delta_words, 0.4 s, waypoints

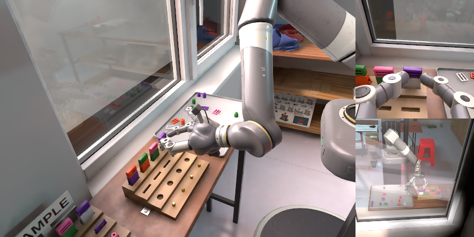R -62 459 576, -83 32 46, 48 0 87, 17, tips 0 -21 176, 30 125 157, 0 19 178, -30 124 158. Camera 552, -5 56 83, 100 8 0

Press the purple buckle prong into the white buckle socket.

R right 2 up 13 near 1 open 1t500500500i500500500m500500500r500501499
